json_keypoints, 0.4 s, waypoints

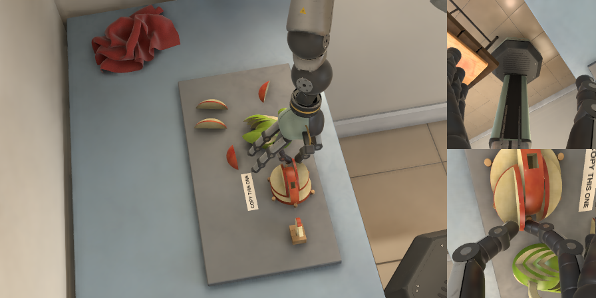R 220 -509 50, 21 -3 -98, 67 -72 17, 4, tips 0 -12 144, 23 85 142, 0 10 147, -23 85 142. L 485 -19 333, 0 0 -100, 0 -100 0, 126, tips 0 76 145, 23 -74 147, 0 -74 147, -23 -74 147. Base. Camera 883 -119 1270, -41 -36 -84, -57 82 -8
{"right": {"points": [194.4, -505.6, 167.1, 211.9, -500.1, 47.9, 228.2, -517.7, 52.0], "thumb": [0.0, -12.3, 144.4], "index": [23.0, 85.4, 141.8], "middle": [0.0, 9.7, 146.6], "ring": [-23.0, 85.4, 141.8]}, "left": {"points": [485.5, -18.9, 453.1, 485.2, -91.9, 333.0, 485.2, 54.2, 333.2], "thumb": [0.0, 75.7, 144.9], "index": [23.0, -74.1, 146.5], "middle": [0.0, -74.1, 146.5], "ring": [-23.0, -74.1, 146.5]}, "base": [0.0, 0.0, 0.000]}

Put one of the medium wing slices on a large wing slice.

{"right": {"points": [195.4, -504.4, 167.2, 209.9, -498.0, 47.4, 230.1, -519.7, 52.4], "thumb": [0.0, -14.7, 144.4], "index": [23.0, 98.1, 132.8], "middle": [0.0, 12.7, 146.6], "ring": [-23.0, 98.1, 132.8]}, "left": {"points": [485.6, -18.6, 453.4, 485.5, -91.6, 333.4, 485.5, 54.5, 333.4]}, "base": [-0.3, 0.0, 0.000]}
